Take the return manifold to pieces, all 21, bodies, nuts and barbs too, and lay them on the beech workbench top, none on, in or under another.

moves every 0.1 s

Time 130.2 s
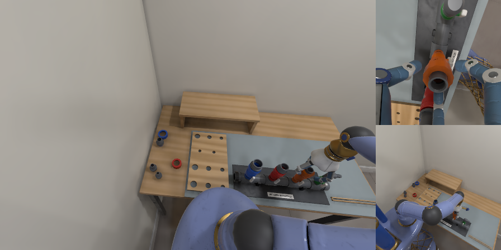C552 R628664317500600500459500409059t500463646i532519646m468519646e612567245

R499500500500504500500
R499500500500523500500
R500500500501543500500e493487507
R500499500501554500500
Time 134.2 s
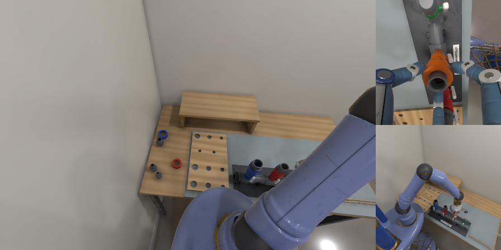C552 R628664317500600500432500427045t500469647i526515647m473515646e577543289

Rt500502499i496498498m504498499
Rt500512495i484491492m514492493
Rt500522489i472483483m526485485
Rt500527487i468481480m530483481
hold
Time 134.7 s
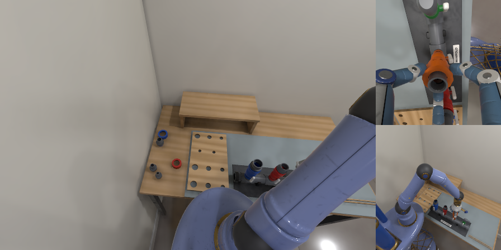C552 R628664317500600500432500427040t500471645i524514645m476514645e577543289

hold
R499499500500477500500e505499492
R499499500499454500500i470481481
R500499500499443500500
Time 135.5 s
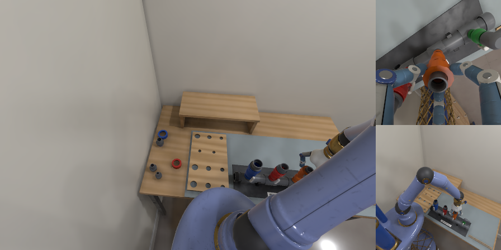C552 R628664316500600500548500412040t500472645i524514645m477514645e582543282

R499499500500443500500
R499498500500443500500
R499498500499443500500e509502486
R499499500499443500500
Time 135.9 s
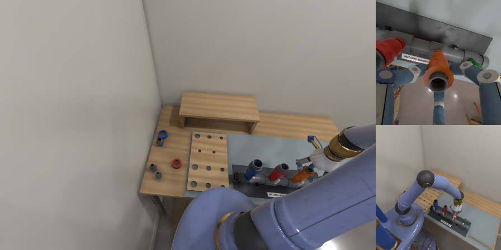C552 R628664317500600500597500476040t500472645i524514645m477515645e586543277

R499499500500443500500t500524489i469480480m528482483
R499498500500443500500
R499498500499444500500
R499499500499443500500e511504485
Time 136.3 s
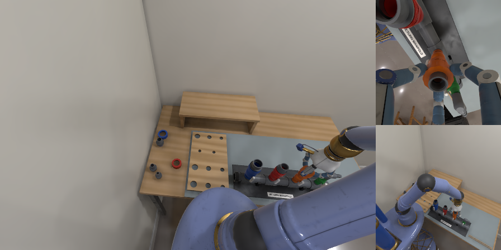C552 R628664317500600500584500554040t500472645i524515645m476514645e589545272

R499499500499443500500
R499498500500443500500
R499499500500443500500
R499499499500443499500e511507483
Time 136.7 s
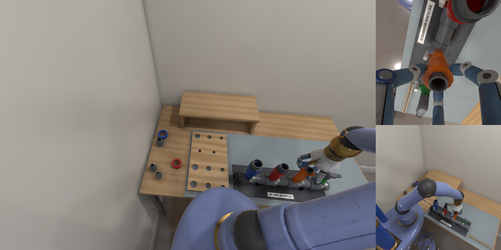C552 R628664317500600500517500599040t500472645i523514645m476514645e594547266

R499499499499443499500
R499499499499443500500
R499499500499443500500
R499498500500443500500i471479481m530483482e513511483
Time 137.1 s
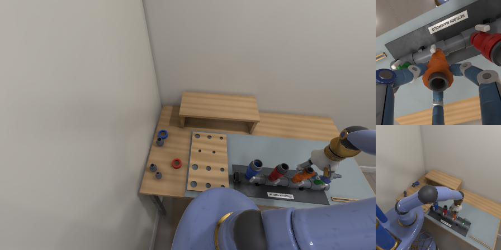C552 R627664317500600500439500579040t500471645i523514645m476513645e599550260

R499498500500443499500
R500499499500443499500
R500499500499444499500e513514484
R500499500499444500500
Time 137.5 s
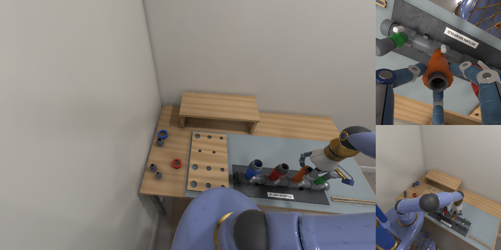C552 R627664317500600500400500509040t500471645i524514645m476514645e604556253

R500499500500443500500
R500499500500443499500
R500499500500443499500e511516486
R500499500499443499500
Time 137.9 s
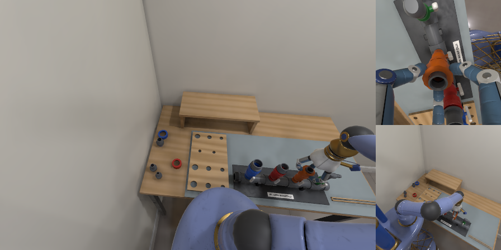C552 R628664317500600500426500433040t500471645i524513645m476514645e609562247

R500499500499448500500
R500499500500466500500
R500499500500487500500
Re501503497
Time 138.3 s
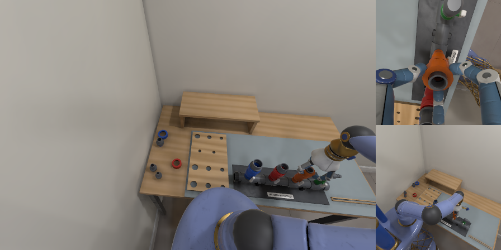C552 R628663317500600500459500409040t500471645i524513645m476514645e612566245

R499499500
hold
hold
R500497500
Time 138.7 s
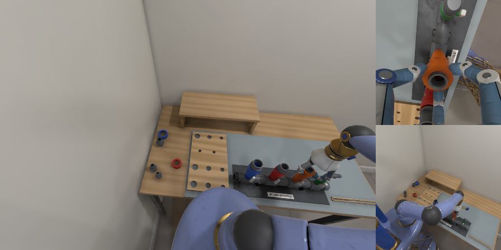C552 R627663317500600500459500409040t500471645i524513645m476514645e612567244

R500494500
R500490500
R500487500
R500484500
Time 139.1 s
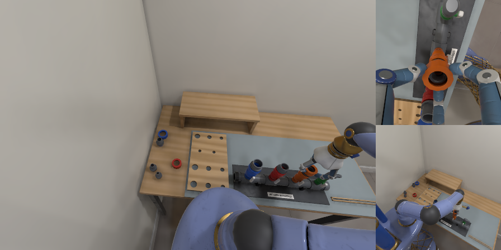C552 R627658317500600500458500409040t500471645i524513645m476514645e610565244

R500482500
R500484500
R500487500
R500492500
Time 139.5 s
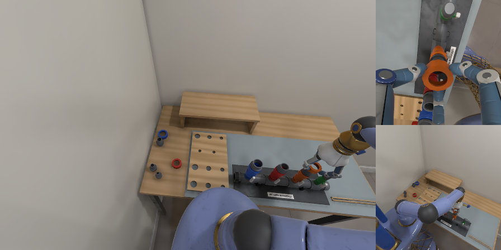C552 R627653317500600500458500409040t500471645i524513645m476514645e608562243

hold
hold
hold
R498485501
R493471501
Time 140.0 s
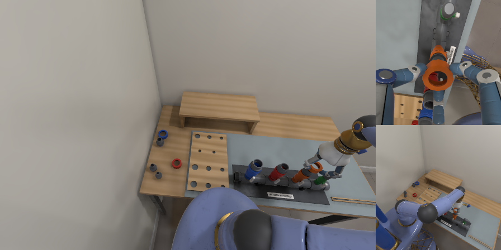C552 R627650317500600500459500409040t500471645i524513645m476514645e607561242

R479464503500501500500
R466468506500502500500
R454480509500503501500t500525488m528482482e483482502
R447495510500504501500e486485506
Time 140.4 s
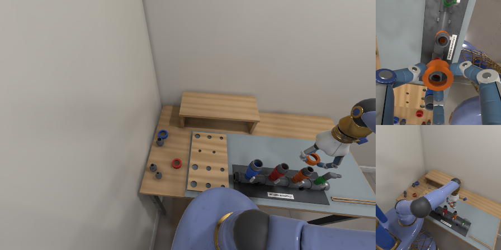C552 R617638319501600500457501410040t500471645i524513645m476514645e599553242

R445506510500504501500
R444512511500503501500
R445514511500503501500
R445514510500503501500
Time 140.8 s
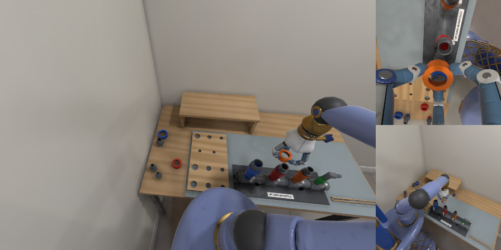C552 R592641323501600500452501412040t500471645i524513645m476513645e594547249

R444514510500503501500
R444515511501504502500
R445515511501504502500
R444514510500503501500
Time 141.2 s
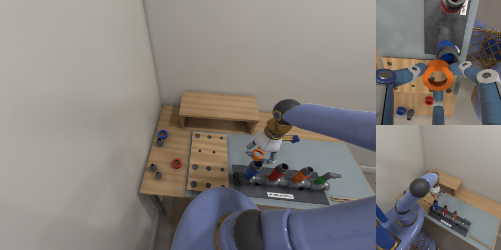C552 R572646327501600500448500415040t500471645i524513645m476513645e588542261

R445514510500503501500
R444514510501504501500
R445514510501504502500
R445514510500503502500
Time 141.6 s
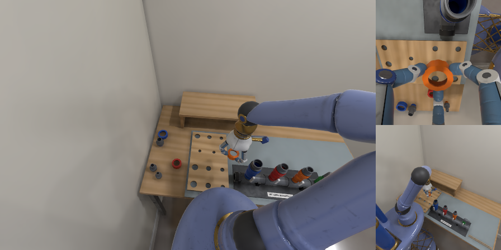C552 R550652331501600500443501418040t500471645i524513645m476514645e579540277

R445514510500503501500
R444514511501503501500
R444514510501504501500
R445514510500504501500
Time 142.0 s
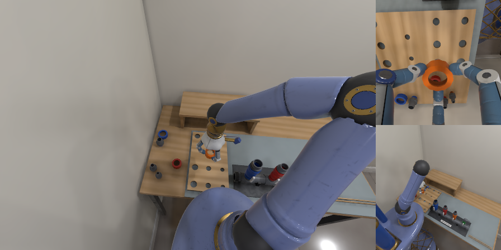C552 R524659336501600500439500421040t500471645i524513645m476514645e568542295

R445514510500503501500
R445514510501503501500
R445514509501503501500
R446514509501503501500
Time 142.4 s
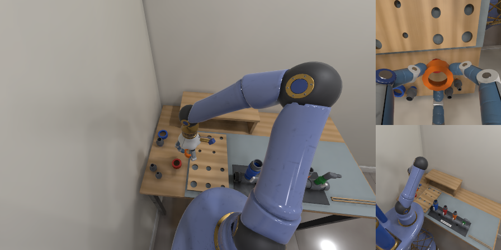C552 R501665340501600500435500424040t500471645i524513645m476514645e555549311

R447517509500504501500e465524530
R449521509500504501500i471479481e464527529
R454529509501503501500e463529526
R460536508501502501500e464532523
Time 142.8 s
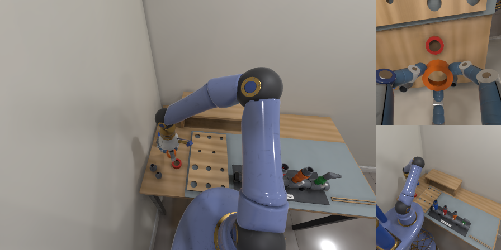C552 R480675344501600499432500427040t500471645i524513645m477514645e539560323

R469544506501502501500e467535521
R479549504t500526488i470481481m527481483
R489549502
R495545501
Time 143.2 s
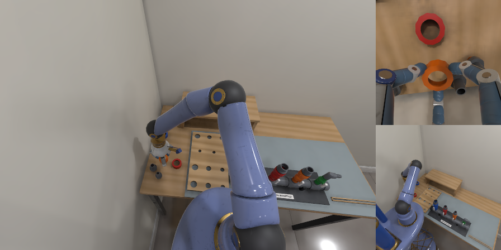C552 R470694345501600499430500428040t500471645i524513645m477513645e527575331

R499535501
R501525501
R501512501
hold
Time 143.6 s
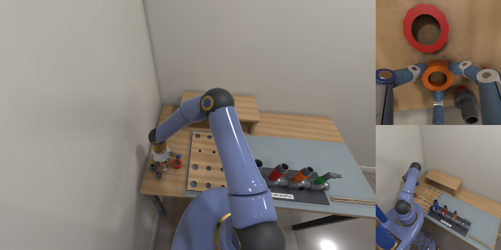C552 R470705346500600500430500428040t500471645i524513645m477513645e523582333

R501500500
hold
Rt500520492i477485487m521485489
Rt500507498i492494497m508495497
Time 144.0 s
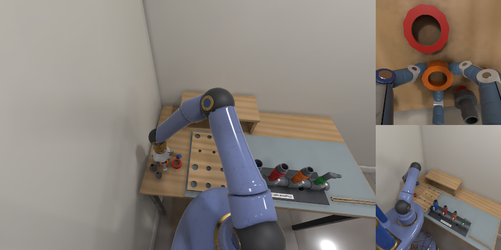C552 R470705346500600500430500428040t500471645i524513645m476514645e523582333

Rt500499500i501500500m500500501
Rt500499500i501500500m499500500
R500501500t500499500i501501500m499501500
Rt500498500i501501500m499501499
Rt500497500i503501500m498501500
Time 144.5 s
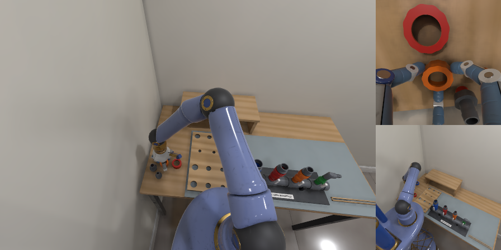C552 R470705346500600500430500428047t500467646i527514646m474515645e523582333

Rt500497500i503501500m497501500
Rt500499500i503502500m497501500
Rt500499500i503502500m497502500
Rt500499501i502502501m497502501
Ri502502501
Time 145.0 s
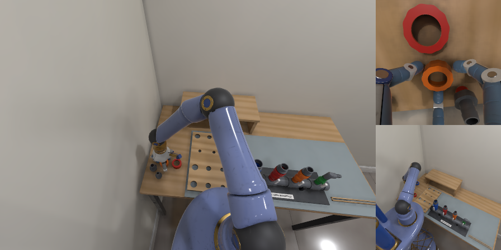C552 R470705346500600500430500428055t500465646i531517646m469517646e523582333

Rt500499501
Rt500499500
hold
R500498500
R503488499500501500500
R508477499500503500500
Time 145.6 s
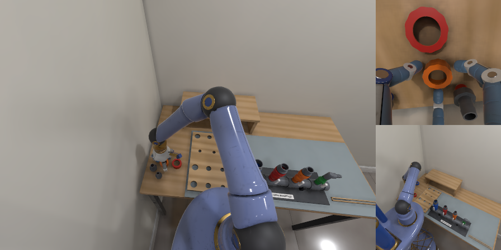C552 R471702345500600500430500429056t500464646i532518647m469518646e524581333

R523471497500509500500
R538471494500515500500
R547472492500518500500e534465484
R550473491499519499500e536467481
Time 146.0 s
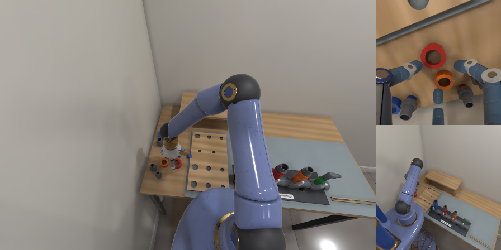C552 R486690343500600501416500445056t500464646i532518647m469518646e534567327

R551473491499519499500e535467477
R550473491499519500500e533468473
R549473491499519500500
R550473490499519500500
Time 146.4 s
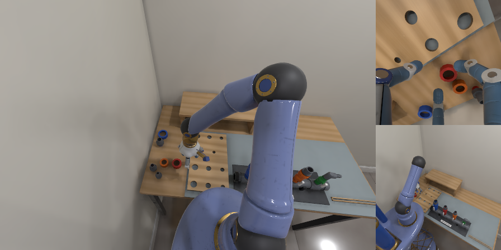C552 R507679339499600501405500470056t500464646i532518647m469518646e548553316

R550473490499519499500
R550474489499519499500
R549474489499519500500
R550473489499519500500
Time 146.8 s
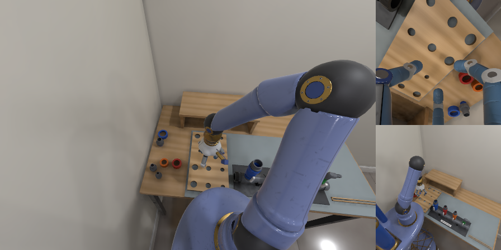C552 R527668334500600501400500497056t500464646i532518647m469518646e558541299

R550473489499519500500
R549473489499519499500
R550473487499519499500
R549473487499519500500
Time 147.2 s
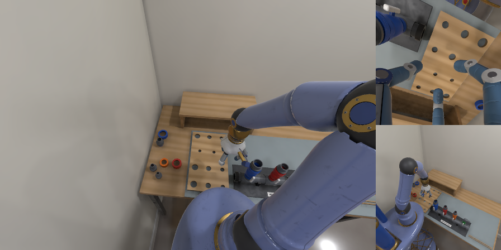C552 R547656330500600501403500524056t500464646i532518647m469518646e559533279

R550473486499519500500
R549474487499519499500
R549478486499519499500
R546485486499518500500
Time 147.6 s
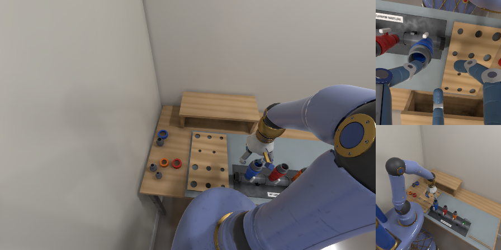C552 R568647324500600501413500550056t500464646i532518647m469518646e549529267

R534502490500513500500
R518518495500507499500
R507517498
hold
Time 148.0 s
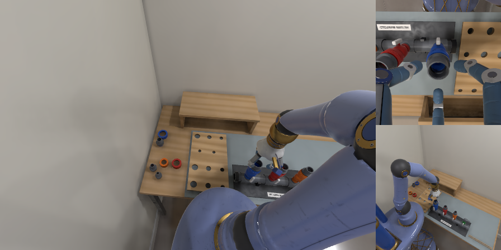C552 R574652322500600500418500558056t500464646i532518647m469518646e556530268

R500500500
R500499500500500500500
hold
hold
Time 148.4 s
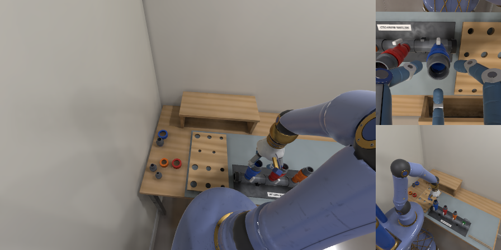C552 R574651322500600500418500558056t500464646i532518647m469518646e556530268

R499507501
R499514502
R500516501e522505508
R500514500e519505507
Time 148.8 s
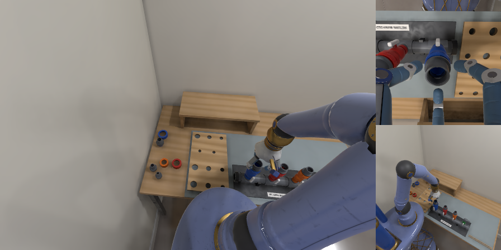C552 R574657322500600500418500558056t500464646i532518647m469518646e562532270

R500509500
hold
hold
Rt500503500i497499500m502499500
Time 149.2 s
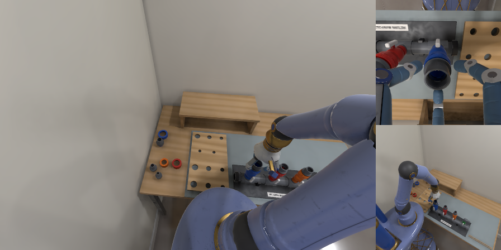C552 R574658322500600500418500558056t500464646i532518647m469518646e565533271

Rt500508500i492496500m507496500
Rt500512500i489494500m510494500
Rt500509500i493496500m507496500
Rt500507498i490494497m509495497
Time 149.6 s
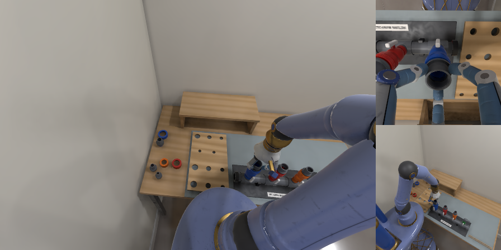C552 R574658322500600500418500558037t500473647i523513647m477513647e564533271

Rt500516493i479488489m521488490
Rt500526486i468482478m531482479
Rt500527486i467481477m533481478
Ri468482478
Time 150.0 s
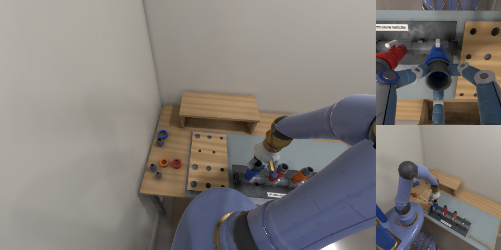C552 R574658322500600500418500558033t500475645i521512645m479513645e564533271

Rm531482479
hold
Rm530481479
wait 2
R500498500
